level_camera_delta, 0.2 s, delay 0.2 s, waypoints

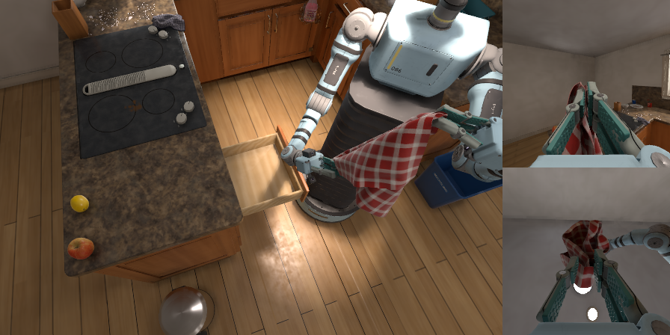R 258 764 361, 47 -65 -59, 86 19 48, 26. L 349 414 301, -92 -26 28, 29 1 96, 3. Camera 1970, 0 90 44, 100 0 0

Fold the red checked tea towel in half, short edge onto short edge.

R506492492497501499500 L500500500500500500497
